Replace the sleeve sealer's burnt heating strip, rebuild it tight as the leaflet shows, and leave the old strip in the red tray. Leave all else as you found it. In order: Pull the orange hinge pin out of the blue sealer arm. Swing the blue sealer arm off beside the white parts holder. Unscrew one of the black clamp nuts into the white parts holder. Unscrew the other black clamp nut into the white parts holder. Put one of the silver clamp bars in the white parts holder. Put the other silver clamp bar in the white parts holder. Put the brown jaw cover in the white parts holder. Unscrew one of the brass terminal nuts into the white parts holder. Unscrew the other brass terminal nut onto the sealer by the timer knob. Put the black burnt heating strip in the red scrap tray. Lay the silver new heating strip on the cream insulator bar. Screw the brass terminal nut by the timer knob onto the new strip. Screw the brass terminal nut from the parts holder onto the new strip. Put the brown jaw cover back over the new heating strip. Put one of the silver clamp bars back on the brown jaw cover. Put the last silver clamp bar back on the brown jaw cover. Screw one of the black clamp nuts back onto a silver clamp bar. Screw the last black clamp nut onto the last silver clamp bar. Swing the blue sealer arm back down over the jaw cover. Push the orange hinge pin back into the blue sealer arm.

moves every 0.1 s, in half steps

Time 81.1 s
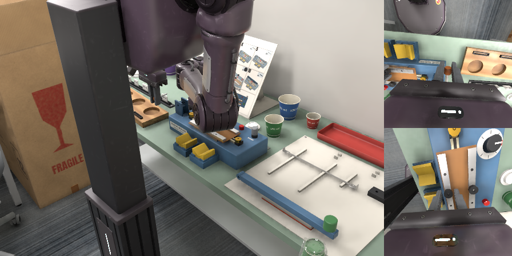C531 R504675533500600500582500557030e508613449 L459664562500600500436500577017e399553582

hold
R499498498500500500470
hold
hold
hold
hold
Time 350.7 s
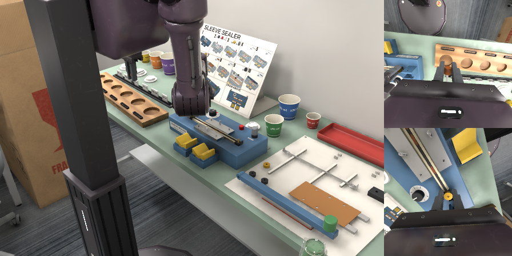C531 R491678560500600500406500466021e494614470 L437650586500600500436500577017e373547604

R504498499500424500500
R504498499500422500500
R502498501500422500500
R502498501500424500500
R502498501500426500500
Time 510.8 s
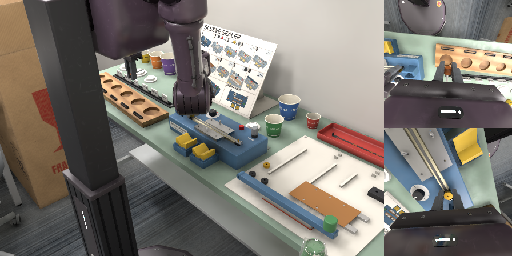C531 R491677560500600500403500477021e495613471 L436649586500600500436500577017e373547603

R499500498500562500500
R499500498500548500500
R499500498502526499500
hold
R501500498500500500500
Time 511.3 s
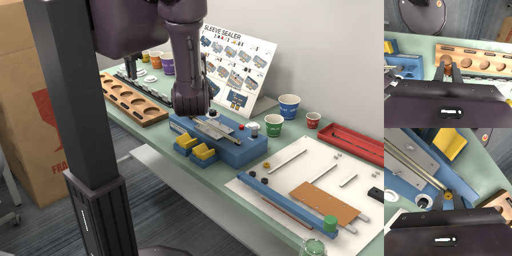C531 R491677559500600500400500506021e494614470 L437649586500600500436500577017e373547604

hold
R499498498500500500500 L499494496
hold
L501496498
hold
R499498498502498499514
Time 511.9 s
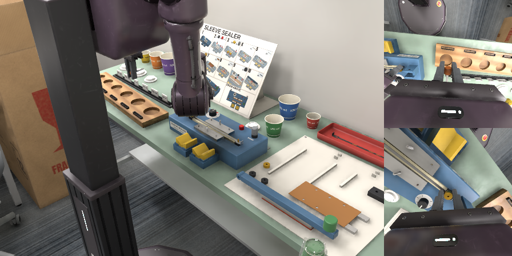C531 R491677559500600500400500507021e494614470 L437648586500600500436500577017e372546603

R499498498502498499508
R499498498500500500500
hold
hold
R501500496
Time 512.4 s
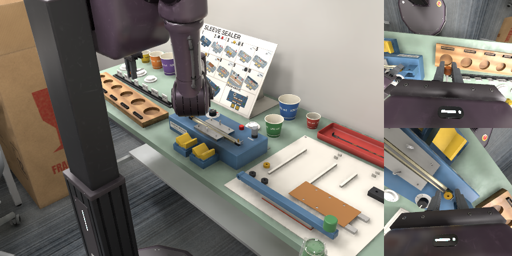C531 R491677560500600500400500507034e494614470 L437648586500600500436500577017e372546603

hold
hold
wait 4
R499498498
R499492498
R499490496500498500500
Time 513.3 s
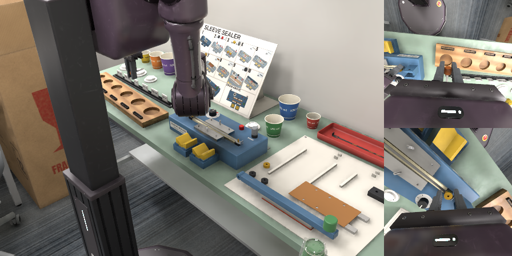C531 R491676559501600500400501507029e494614470 L437648586500600500436500577017e372546603

R499494496
hold
hold
R502502499500476500500
R504504499500450500500
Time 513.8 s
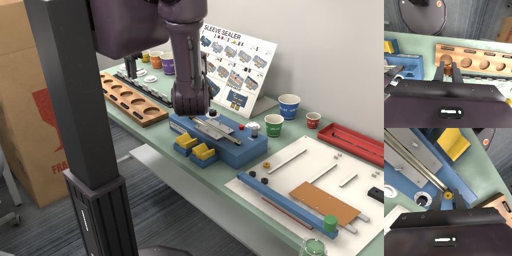C531 R491676560501600499400501493029e494614470 L437648586500600500436500577017e372546603

R504502499500430500500
R503500497500414500500
R503498497500408500500
R504498499500408500500
R502498501501408502500
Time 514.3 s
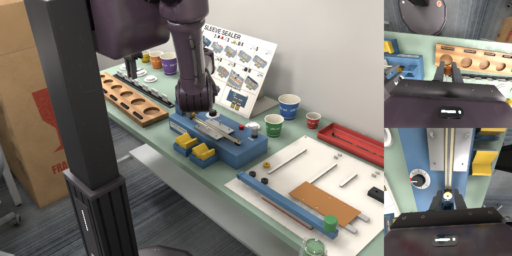C531 R492677560501600500438501422029e497613474 L437648586500600500436500577017e372546603

R502498501501410502500
R500500500500422500500
R500498500500442500500
R500498500500468500500
hold
